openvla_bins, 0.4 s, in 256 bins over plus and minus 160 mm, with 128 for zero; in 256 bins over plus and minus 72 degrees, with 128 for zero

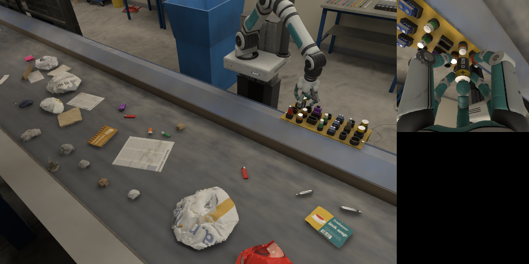R 536 -170 1461, 10 56 82, -60 -63 50, 44, tips 0 -47 147, 45 -15 147, 14 18 150, 13 -17 93, -21 -9 150. Base. Camera 1189, -8 -74 -66

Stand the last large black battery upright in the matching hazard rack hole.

129 128 128 128 128 128 47 128 128 128 128 128 128 128 128 128 128 128 128 128 128 128 127 186 128
